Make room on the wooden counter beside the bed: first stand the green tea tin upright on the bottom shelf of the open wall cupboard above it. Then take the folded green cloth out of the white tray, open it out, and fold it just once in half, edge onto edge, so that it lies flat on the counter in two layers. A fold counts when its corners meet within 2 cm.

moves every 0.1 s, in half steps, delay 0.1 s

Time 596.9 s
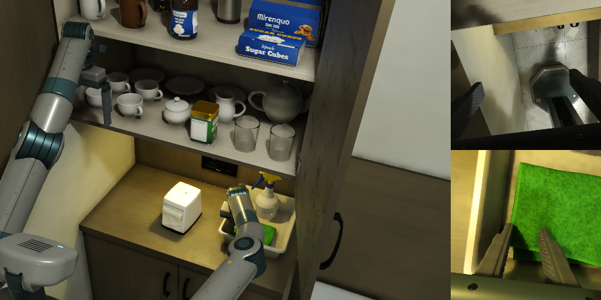C535 R534822569509596527594500466039e530742466 L405685547500600500594500466128e396659472

hold
hold
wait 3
R497500497
R499502497
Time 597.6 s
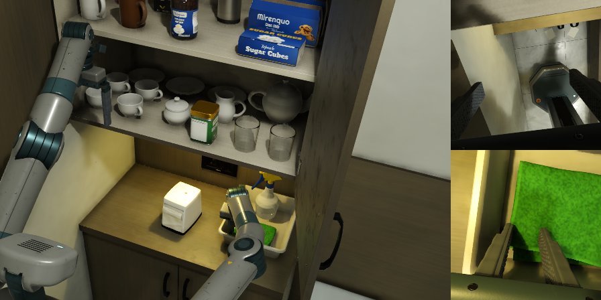C535 R534823569509596527594500466039e530742466 L405685547500600500594500466128e396659472

hold
hold
hold
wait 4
R497498497500500500496
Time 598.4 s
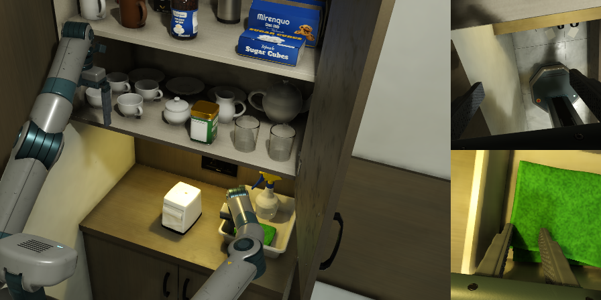C535 R534823569509596527594500466039e530742466 L405685547500600500594500466128e396659472

hold
R497498497500500500496
hold
R497498497500500500496
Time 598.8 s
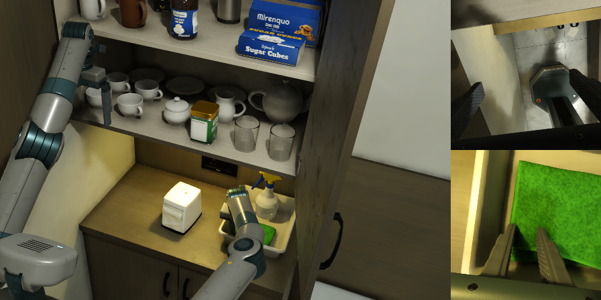C535 R534823569509596527594500466031e530742466 L405685547500600500594500466128e396659472

hold
R498496499500500500496
hold
R498498499500500500496
